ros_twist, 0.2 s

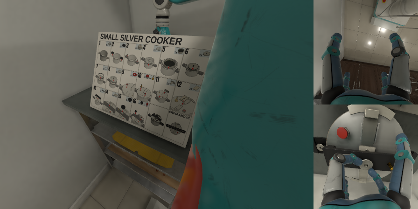R 386 -583 153, 0 0 -100, 84 -54 0, 23, tips 0 -19 111, 83 0 118, 0 17 111, -83 0 119. L 302 298 149, 0 0 -100, -50 -87 0, 126, tips 0 73 123, 73 0 123, 0 -73 123, -73 0 123. Base. Head -60 38. Camera 119 -75 292, 39 -68 -62, -87 -50 0

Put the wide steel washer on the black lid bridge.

right_twist: {linear: {x: 0.000, y: 0.004, z: -0.004}, angular: {x: 0.00, y: 0.00, z: 0.00}}
right_gripper: {position: 0.008}
right_thumb: {thumb_x: 0.000, thumb_y: 0.000, thumb_z: 0.000}
right_index: {index_x: 0.000, index_y: 0.000, index_z: 0.000}
right_middle: {middle_x: 0.000, middle_y: 0.000, middle_z: 0.000}
right_ring: {ring_x: 0.000, ring_y: 0.000, ring_z: 0.000}
left_twist: {linear: {x: 0.000, y: 0.000, z: 0.000}, angular: {x: 0.00, y: 0.00, z: 0.00}}
left_gripper: {position: 0.126}
left_thumb: {thumb_x: 0.000, thumb_y: 0.000, thumb_z: 0.000}
left_index: {index_x: 0.000, index_y: 0.000, index_z: 0.000}
left_middle: {middle_x: 0.000, middle_y: 0.000, middle_z: 0.000}
left_ring: {ring_x: 0.000, ring_y: 0.000, ring_z: 0.000}
cmd_vel: {linear: {x: 0.000, y: 0.000}, angular: {z: 0.00}}
head: {pan: 0.00, tilt: 0.00}
